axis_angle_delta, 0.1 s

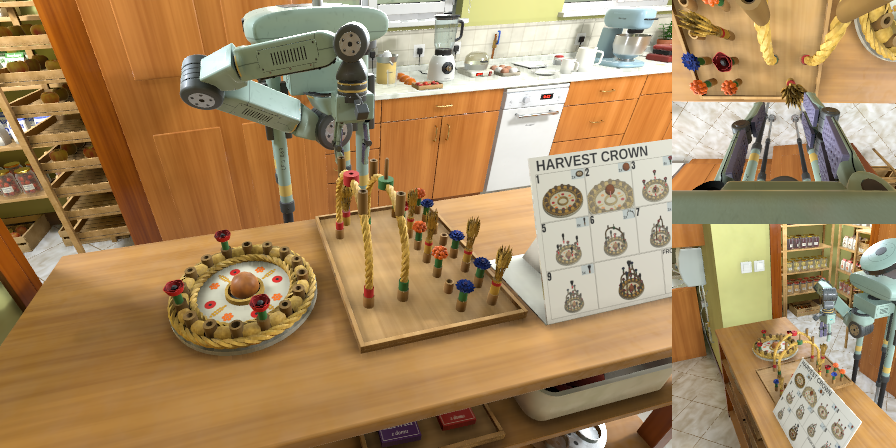R 470 6 193, 0 -1 -100, 0 -100 1, 48. Base. Camera 1245 -202 522, -82 17 -54, 23 97 -4

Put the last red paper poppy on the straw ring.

position: 0.3 5.1 -0.4; rotation: 0.99 0.12 -0.02 0.6; gripper: 4.8
base: 0.0 0.0 0.0
